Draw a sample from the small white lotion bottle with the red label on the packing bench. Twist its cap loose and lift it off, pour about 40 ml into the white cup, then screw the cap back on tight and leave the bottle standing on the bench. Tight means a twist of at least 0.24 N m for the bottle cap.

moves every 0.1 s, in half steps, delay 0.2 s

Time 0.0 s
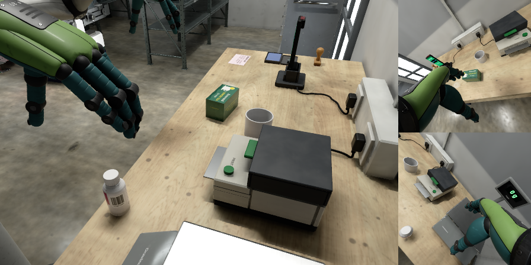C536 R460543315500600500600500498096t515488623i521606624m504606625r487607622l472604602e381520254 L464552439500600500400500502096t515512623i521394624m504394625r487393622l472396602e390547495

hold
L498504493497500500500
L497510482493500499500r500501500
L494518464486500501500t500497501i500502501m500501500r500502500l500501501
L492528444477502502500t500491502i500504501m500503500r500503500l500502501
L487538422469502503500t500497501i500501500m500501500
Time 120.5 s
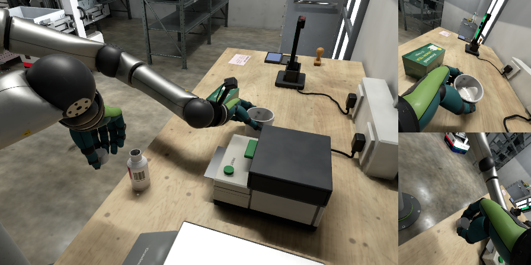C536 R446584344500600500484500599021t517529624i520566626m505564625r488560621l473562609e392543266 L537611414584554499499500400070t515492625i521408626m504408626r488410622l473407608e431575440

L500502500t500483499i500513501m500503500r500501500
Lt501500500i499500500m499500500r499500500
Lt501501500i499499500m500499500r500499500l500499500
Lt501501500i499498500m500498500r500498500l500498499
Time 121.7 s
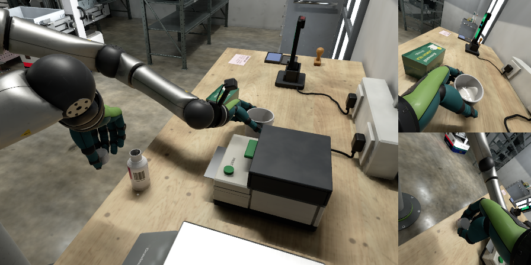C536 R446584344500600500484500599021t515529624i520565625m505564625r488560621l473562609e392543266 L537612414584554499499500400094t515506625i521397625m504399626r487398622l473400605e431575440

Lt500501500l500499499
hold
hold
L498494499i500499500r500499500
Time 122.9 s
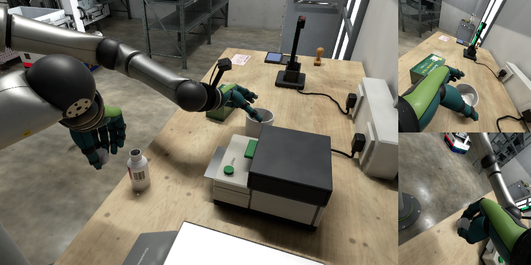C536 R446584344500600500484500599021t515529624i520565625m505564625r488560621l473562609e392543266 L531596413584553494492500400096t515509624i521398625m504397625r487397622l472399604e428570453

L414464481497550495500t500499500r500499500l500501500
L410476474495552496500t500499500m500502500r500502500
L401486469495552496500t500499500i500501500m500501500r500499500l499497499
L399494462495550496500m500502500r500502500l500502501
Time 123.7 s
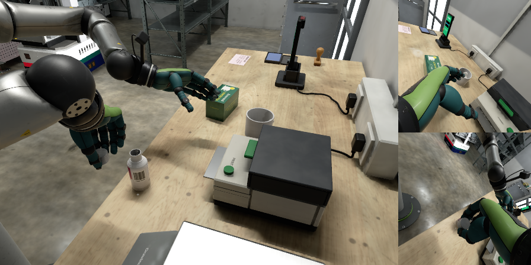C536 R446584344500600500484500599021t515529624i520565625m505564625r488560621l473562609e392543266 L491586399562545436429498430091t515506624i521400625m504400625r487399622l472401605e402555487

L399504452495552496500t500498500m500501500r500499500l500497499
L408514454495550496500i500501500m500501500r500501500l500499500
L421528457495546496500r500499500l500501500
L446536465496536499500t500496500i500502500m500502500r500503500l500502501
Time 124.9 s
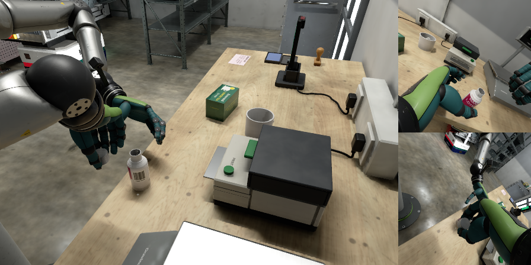C536 R446584344500600500484500599021t515529624i520565625m505564625r488560621l473562609e392543266 L457600379510538408401500489084t515502624i521404625m504404625r487403622l472404606e392557492

hold
hold
L500508487t500498500m500501500r500502500l500501500e499524494
L501516474t500496500i500503500m500503500l500503501
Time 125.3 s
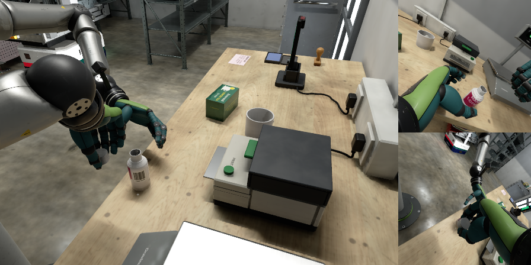C536 R446584344500600500484500599021t515529624i520566625m504564625r488560621l473562609e392543266 L457601379509538408400501490083t515502624i521405625m504404625r487403622l472404606e392558492

L504522461i500502500m500501500r500504500e505564478
L504526454t500495500i500503500m500502500r500506500l499502501
L502524454t500495500i500504500m500505500r500503500l499503501e504568470
L502518463t500494500i500507500m500508500r500506500l500504500
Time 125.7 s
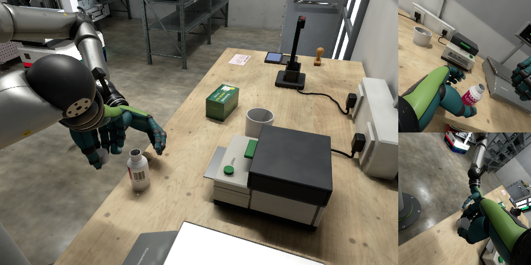C536 R446584344500600500484500599021t515529624i520566626m504564625r488560621l473562609e392543266 L458605373509538408400500490077t515498624i521407625m504405625r488407622l473410609e393570487

L502514476t500495500i500510500m500511500l500504500
L502508486t500495500i500505500m500505500r500504500l500503500
Lt500496500i500504500m500505500r500505500
Lt500496500m500501500l500501500
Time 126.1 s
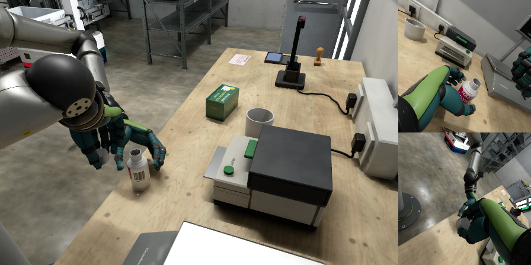C536 R446584344500600500484500599021t515529624i520566626m504564625r488560621l473562609e392543266 L458609365509538408400501490061t515492624i521416625m504415625r488413622l473415609e394578483

L500500500t500499500m500502500r500501500l500501500
Lt500494500i500507500m500506500r500505500l500506500
Lt500489500i500512500m500512500r500510500l500511500
Lt500489500i500512500m500512500r500512500l500510500
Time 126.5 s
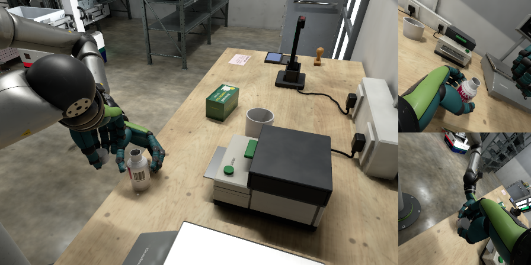C536 R446584344500600500484500599021t515529624i520566626m504564625r488560621l473562609e392543266 L458609365509538408400501490055t515488624i521418625m504418625r488417622l473417609e394578483

Lt500490500i500511500m500512500r500512500l500510500
Lt500498499i500500499m500499499r500504500l500502500
Lt500496499i500499499
Lm500497499
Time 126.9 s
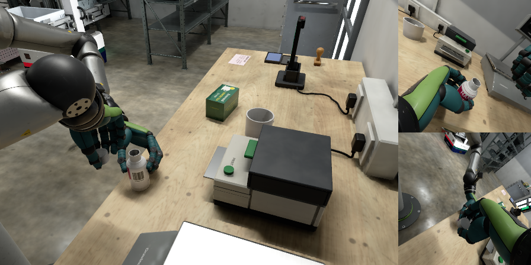C536 R446584344500600500484500599021t515529624i520566626m504564625r488560621l473562609e392543266 L458609365509538408400501490040t515484625i521429626m504428626r487430622l472430610e394578483

Lt500494500i500503500m500501500r500502499l500501500
hold
Lr500502499
Lt500494499m500502500r500501500l500501500
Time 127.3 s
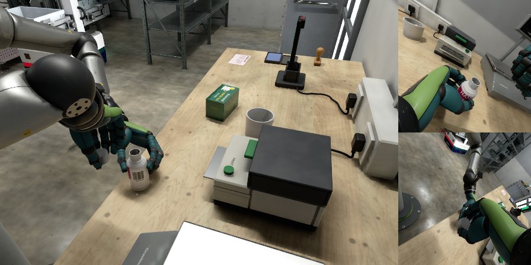C536 R446584344500600500484500599021t515529624i520566626m504564625r488560621l473562609e392543266 L458609365509538408400501490042t516483625i521427625m504426625r487429622l472429610e394578483

Li500504499l500501500
Lt500482496i500510498m500505499r500502499
Lt502466490i500518495m500510497r500505499
L498498496t504453481i499525492m500513496r501506498
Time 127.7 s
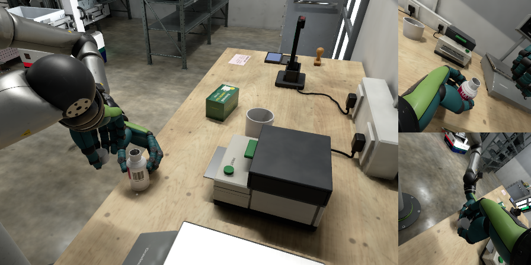C536 R446584344500600500484500599021t515529624i520566626m504564625r488560621l473562609e392543266 L458609365509538408400501490041t516483625i521428625m504426625r487429622l472430610e394578483

L496492492m500514496l500501500
L490488481i499526492
L481488466t504455481m501514496
L475490455t504454480i500528491m501515495l500502500
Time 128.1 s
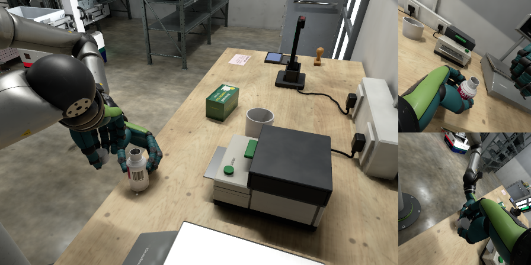C536 R446584344500600500484500599021t515529624i520566626m504564625r488560621l473562609e392543266 L458608364509538408400500490037t516479624i520428625m503427625r487429621l472431610e395579482

L471496447
L471500444
L473502449t503454480m501516496l500502500
L478506461
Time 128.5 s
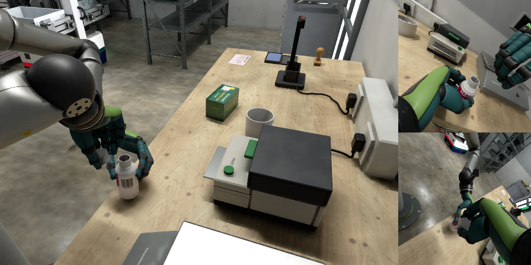C536 R446584345500600500484500599021t515529624i520566626m504564625r488560621l473562609e392543266 L452607353509538408400500490037t517479624i521428625m503427625r488429621l472433610e398587475

L485512474
L492514485
L497508495
hold
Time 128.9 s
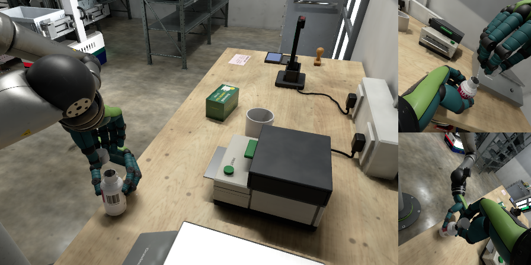C536 R446584344500600500484500599021t515529624i520566626m504564625r488560621l473562609e392543266 L448609346509538408400500490037t517479624i521428625m504427626r488429621l472435610e397593469

L500502500
L500502500
hold
hold
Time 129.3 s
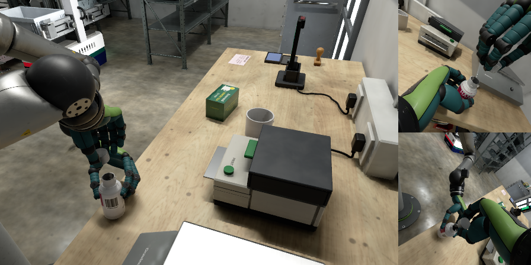C536 R446584344500600500484500599021t515529624i520566626m504564625r488560621l473562609e392543266 L447609345509538408400501490037t517479624i521428625m504427626r488429621l472435610e397593469

hold
hold
hold
Rt503527490m500494498
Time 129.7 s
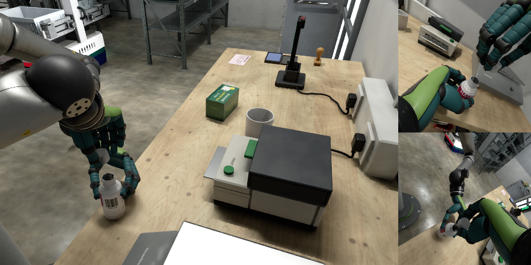C536 R446584344500600500484500599021t515529624i520566626m504564625r488560621l473562609e392543266 L447609345509538408400501490037t517479624i521428625m504427626r488429621l472435610e397593469

hold
hold
hold
hold
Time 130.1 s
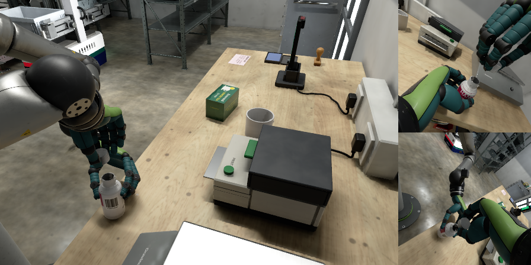C536 R446584344500600500484500599021t515529624i520566626m503564625r488560621l473562609e392543266 L447609345509538408400501490037t517479624i521428625m504427626r488429621l472435610e397593469

hold
hold
hold
hold
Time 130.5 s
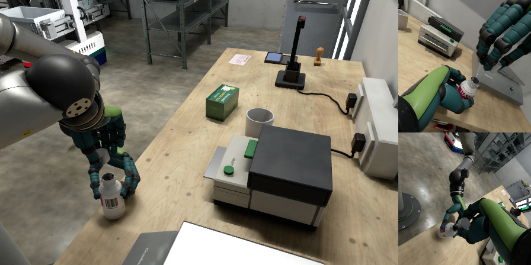C536 R446584344500600500484500599021t515529624i520566626m503564625r488560621l473562609e392543266 L447609345509538408400501490037t517479624i521428625m504427626r488429621l472435610e397593469

hold
hold
hold
hold
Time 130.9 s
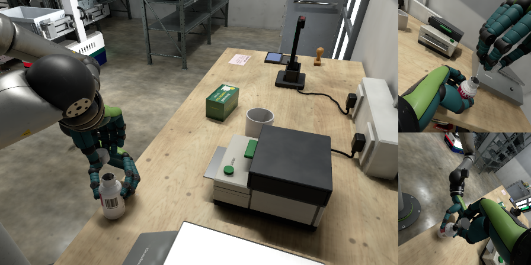C536 R446584344500600500484500599021t515529624i520566626m503564625r488560621l473562609e392543266 L447609345509538408400501490037t517479624i521428625m504427626r488429621l472435610e397593469

hold
R500504500500500503500 L500502500501500498500
R500508497 L498504499503500497500
R499514494502500504500 L497504497505500497500
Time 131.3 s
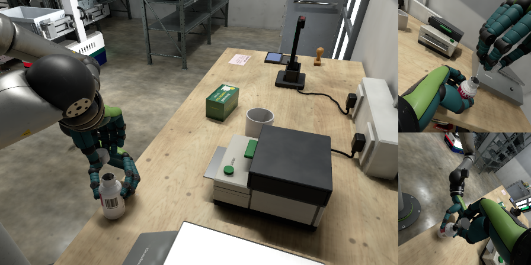C536 R446584344500600500484500599021t515529624i520566626m503564625r488560621l473562609e392543266 L447609345509538408400501490037t517479624i521428625m504427626r488429621l472435610e397593469

R499518492503500505500 L497504497507500495500
R499516492503500505500 L497504497507500495500
R499510494502500504500 L496504499505500497500
L497506500504500498500
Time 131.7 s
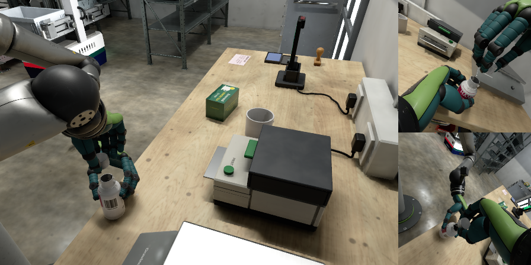C536 R446587343496600502484498599021t515529624i520566626m503564625r488560621l473562609e392546265 L447609345511541410401505491037t518479624i522428625m504427626r488430621l472435610e398594468

R500502500
hold
hold
hold
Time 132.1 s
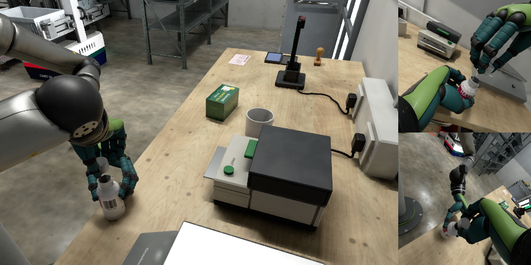C536 R446588343495600502484497599021t515529624i520566626m503564625r488560621l473562609e392546265 L447609345511543410401507491037t518479624i522428626m504427626r488430621l472435610e398594468

hold
hold
hold
hold
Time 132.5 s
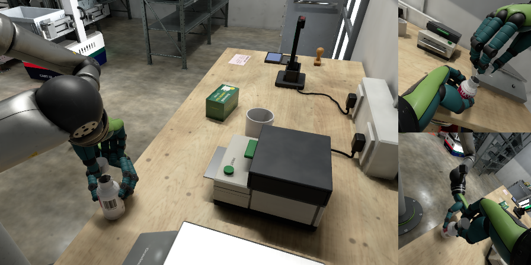C536 R446588343495600502484497599021t515529624i520566626m503564625r488560621l473562609e392546265 L447609345511543410401507491037t518479624i522428626m504427626r488430621l472435610e398594468

hold
hold
hold
hold
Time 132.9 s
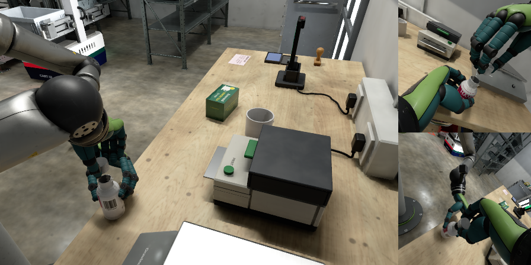C536 R446588343495600502484497599021t515529624i520566626m503564625r488560621l473562609e392546265 L447609345511543410401507491037t518479624i522428626m504427626r488430621l472435610e398594468

hold
hold
hold
R500506503
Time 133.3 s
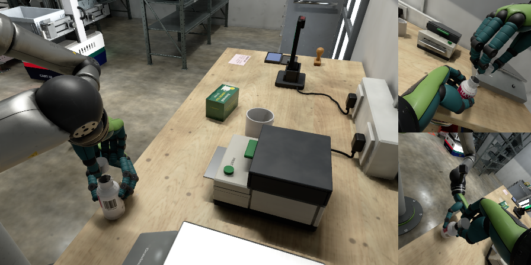C536 R446588343495600502484497599021t515529624i520566626m503564625r488560621l473562609e392546265 L447609345511543410401507491037t518479624i522428626m504427626r488430621l472435610e398594468

R500514503
R500522503
R500526500
R500522500
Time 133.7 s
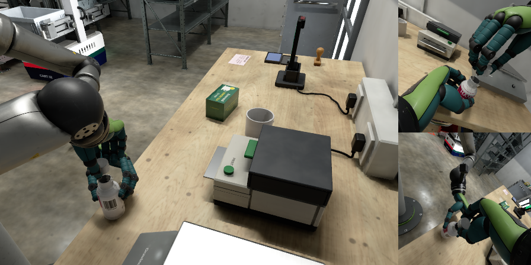C536 R446590343495600502484497599021t515529624i520566626m503564625r488560621l473562609e392548266 L447609345511543410401507491037t518479624i522428626m504427626r488430621l472435610e398594468

R500514500
R502508501
hold
R500500500
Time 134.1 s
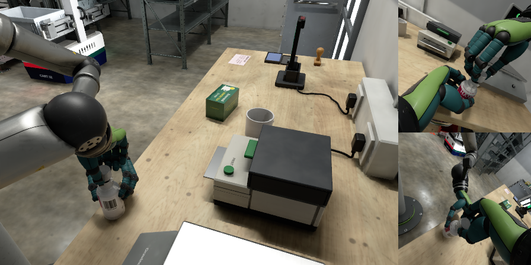C536 R446594343495600502484497599021t515529624i520566626m503564625r488560621l473562609e391550266 L447609345511543410401507491037t518479624i522428626m504427626r488430621l472435610e398594468

hold
hold
hold
R502502501
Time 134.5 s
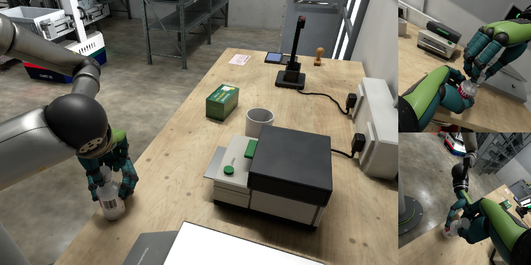C536 R446594343495600502484497599021t515529624i520566626m503564625r488560621l473562609e391550266 L447609345511543410401507491037t518479624i522428626m504427626r488430621l472435610e398594468

R502506501
R502510501
R500512500
R501514498e498500499
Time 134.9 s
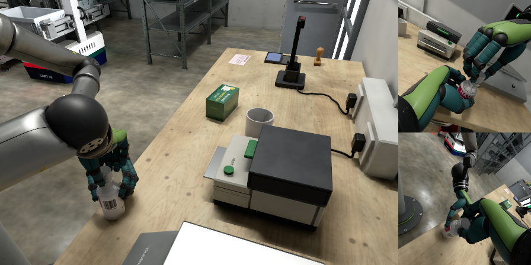C536 R446595343495600502484497599021t515529624i520566626m503564625r488560621l473562609e392551266 L447609345511543410401507491037t518479624i522428626m504427626r488430621l472435610e398594468

R501512498
R500510500
R498508499500512500500
R500504500500530500500
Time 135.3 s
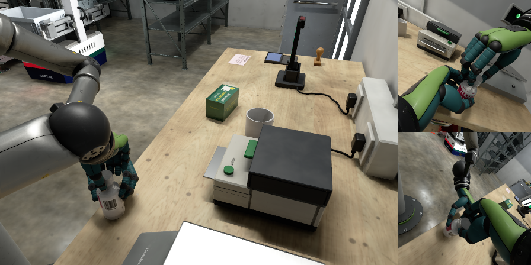C536 R446598343495600502484497599021t515529624i520566626m503564625r488560621l473562609e391551266 L447609345511543410401507491037t518479624i522428626m504427626r488430621l472435610e398594468

R500502500500550500500i500477491
R497502500500564500500t504532487i500474489m501493497e470480452
R497502500501570498500t505536484i499472488m501492497
R497502500501572498500t507538482m501490496
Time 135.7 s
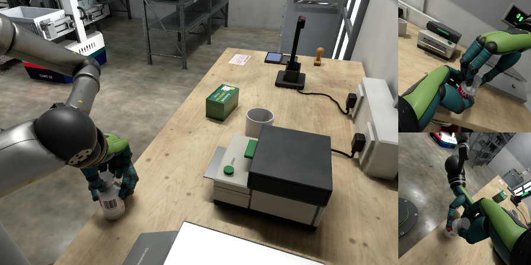C536 R446598344496600503512497599021t514529624i522565625m503565625r488560621l473562609e387549258 L447609345511543410401507491037t518479624i522427626m504427626r488430621l472435610e398594468

R497502500500572500500m500489496 L500504500
R499502502502570501500t510537483i496474488m500488496e492468488
R499504502502570501500t511537483e495512496
R499504502499576502500e502538507
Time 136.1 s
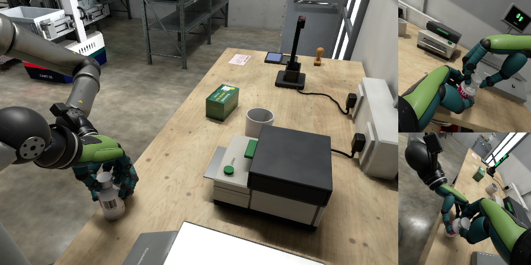C536 R445598344499600505561497579020t511530623i524564625m504566625r488560621l473562609e383541253 L447609345511543410401507491037t518479624i522428626m504427626r488430621l472435610e398594468

R500502500500582500500
R499502502500586500500t510537482i498472487
R499502502500586500500
R500504503499586502500
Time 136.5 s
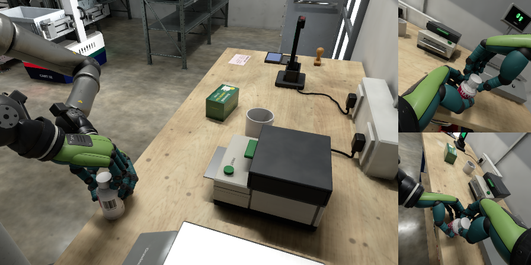C536 R445598344502600506595496532020t514530624i522565625m503565625r488560621l473562609e386547256 L446609345511543410401507491037t518479624i522428626m504427626r488430621l472435610e398594468

R499502504499584502500e543508570
R499502504499586502500e544494578 Lt503453479m500516495r500505499
R499502504499584502500
R499502504497584503500e537486583
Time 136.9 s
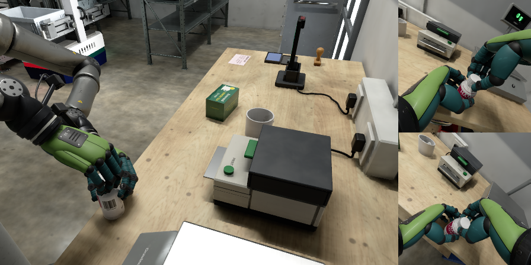C536 R446598345506600504595496469020t516530624i522566625m503565625r488560621l473562609e394549270 L446609345511543410401507491037t518479624i522428626m504427626r488430621l472435610e398594468

R499502504499582504500e534460581
R499502504499574502500t505536483i498470487e526462571
R497502503499558502500
R497502503500534503500
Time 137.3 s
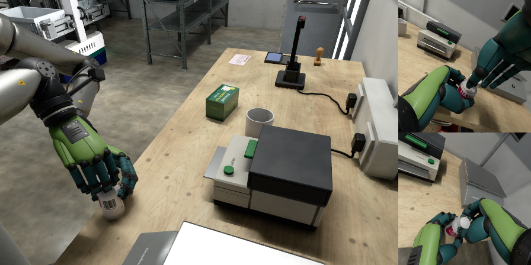C536 R446599345507600501559496420020t516530624i522566625m503565625r488560621l473562609e400544286 L446609345511543410401507491037t518479624i522428626m503427626r488430621l472435610e398594468

hold
R496502502
hold
hold
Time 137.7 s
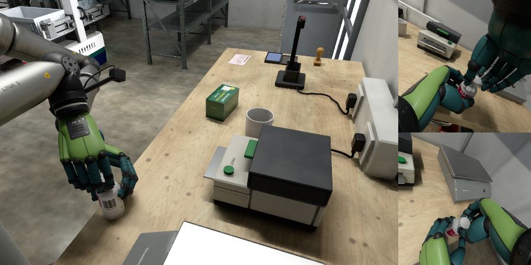C536 R446599345507600499541496409020t516530624i521566625m503564625r488560621l473562609e401545290 L446609345511543410401507491037t518479624i522428626m503427626r488430621l472435610e398594468

hold
hold
hold
hold
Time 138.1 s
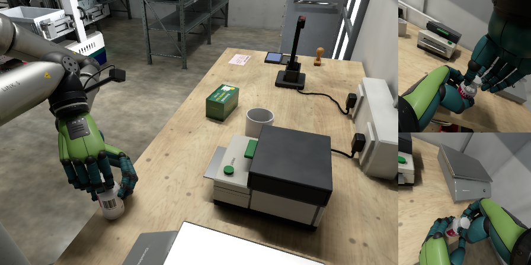C536 R446599345507600499541496409020t516530624i521566625m503564625r488560621l473562609e401545290 L446609345511543410401507491037t518480624i522428626m503427626r488430621l472435610e398594468

hold
Rt502519494i500484495m501495498
Rt500499500i500499500m500499500
Ri500501500m500501500r500501500l500501500
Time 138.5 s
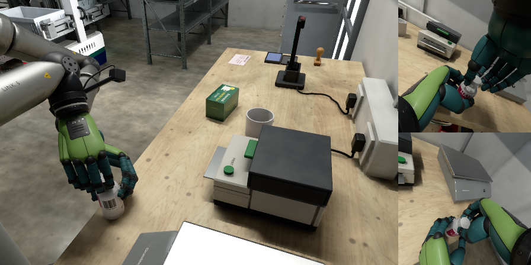C536 R446599345507600499541496409020t516530624i521566625m503564625r488560621l473562609e401545290 L446609345511543410401507491037t518480624i522428626m503427626r488430621l472435610e398594468

Rt500499500i499501500m500502500r500502500l500502500
Rt500499500i499501500m500502500r500503500l500503500
Rt500498500i499501500m500502500r500504500l500504500
Rt499491500i499507499m500508500r500511500l500511500
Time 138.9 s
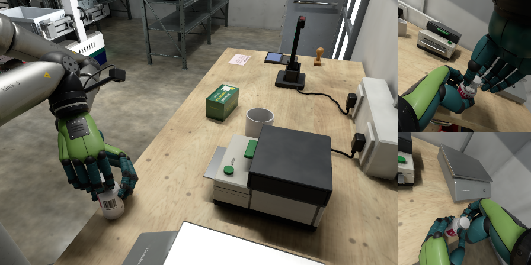C536 R446599345507600499541496409025t516528624i521569626m503567625r487561621l473563609e401545290 L446609345511543410401507491037t518479624i522428626m503427626r488430621l472435610e398594468

R499502502499500502500t499487501i500514499m501514500r500515500l500515500
Ri500514499m501510500r500513500l500513500
Rt500494500i500505500m501504500r500508500
R501500498i500497500l500503500
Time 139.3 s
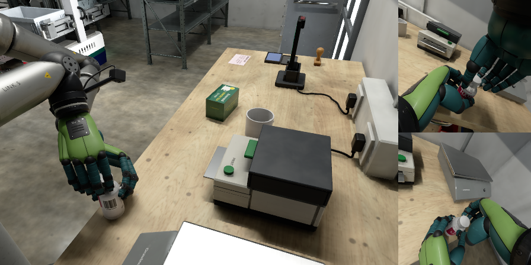C536 R446599345506600498541496409046t515518625i521580625m503578625r487575621l473577610e401545290 L447609345511543411401507491037t519479624i522428626m503427626r488430621l472435610e398594468

Re500492500
R501500498500484503500
R503500497501454508500e493468465 Lt501453479i499529491m501516495
R502500494501426511500e485448443
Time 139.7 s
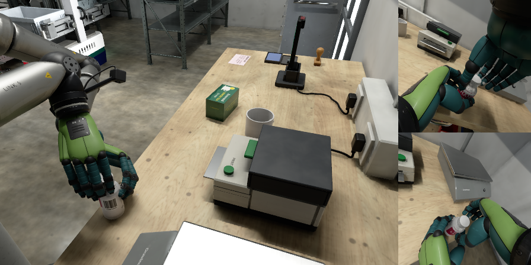C536 R446599345505600499543496410050t515515624i521580625m504579625r487580621l473582609e401543289 L447609345511543411401507491037t519479624i522428626m503427626r488430621l472435610e398594468

R500500497501408506500
R498500499502400501500
R498500499500396500500
R498498499500394500500
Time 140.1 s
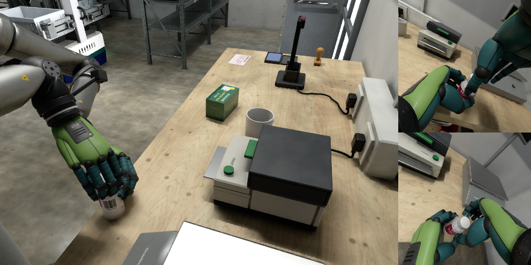C536 R446599345500600500586500448050t515515624i521580625m504579625r487580621l473582609e397536275 L447609345511543411401507491037t519479624i523428626m504427626r488430621l472435610e398594468

R498498499502396501500e456496424
R498498499503402500500
R500498500503414500500
R501502498502422501500
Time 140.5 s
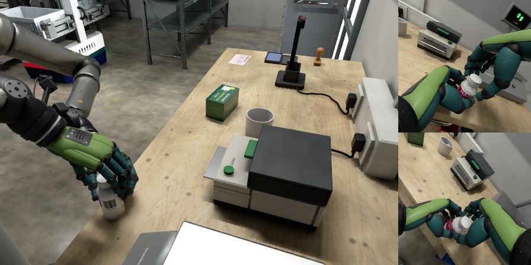C536 R445599344499600499597501525050t515515624i521580625m504579625r487580621l473582609e388535259 L447609345511543411401507491037t519479624i523428626m504427626r488430621l472435610e398594468

R501500498503424500500
R501500498503430500500
R503500500501432498500t500502500i500499500m500498500r500499500
R502500501500430500500t500503500m500499500r500497500l500497500
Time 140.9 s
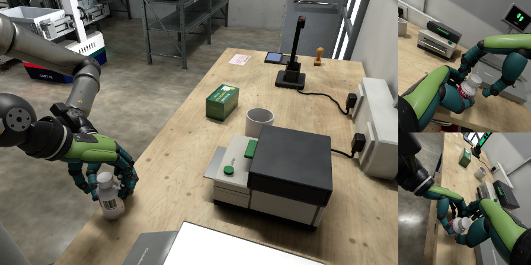C536 R445599344500600500566500575050t515515624i521580625m504579625r487580621l473582609e385537255 L447609345511543411401507491037t519479624i523428626m504427626r488430621l472435610e398594468

R500500500500432500500t500505500i500498500m500499500r500494500l500494500
R500500500502452501500t500503500i500497500m500496500r500497500l500498500e512526517
R500502500502480501500t500507500i500491500m500491500r500493500l500495500
Rt500511500i500488500m500488500r500489500l500491500
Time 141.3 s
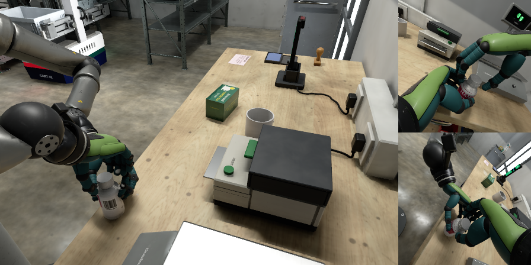C536 R445599344500600500522500597045t515518624i521578625m504578625r487576621l473578609e387544258 L447610345511543411401507491037t519479624i523428626m504427626r488430621l472435610e398594468

Rt499511500i500488500m500488500r500489500l500489500
Rt500510500i500489500m500494500r500490500l500489500
Rt500498500i500495500m500500499r500495500l500495500
Rt500503499i500499500m500497499r500496500l500495500
